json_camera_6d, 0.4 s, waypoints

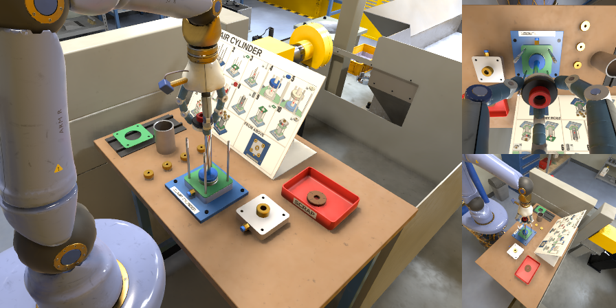R -59 -75 767, -2 77 63, -18 -63 76, 44, tips 0 -32 147, 29 16 147, -22 13 148. Base. Camera 646, 3 -77 -64
{"arm": {"position": [-0.059, -0.075, 0.767], "rotation": [-0.983, 0.098, -0.156, -0.183, -0.626, 0.758], "gripper": 0.044, "thumb": [0.000, -0.032, 0.147], "index": [0.029, 0.016, 0.147], "middle": [-0.022, 0.013, 0.148]}, "base": [0.000, 0.000, 0.000]}

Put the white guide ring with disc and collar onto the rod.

{"arm": {"position": [-0.049, -0.065, 0.770], "rotation": [-0.983, 0.100, -0.154, -0.183, -0.626, 0.758], "gripper": 0.029, "thumb": [0.000, -0.028, 0.146], "index": [0.023, 0.013, 0.146], "middle": [-0.017, 0.011, 0.146]}, "base": [0.000, 0.000, 0.000]}
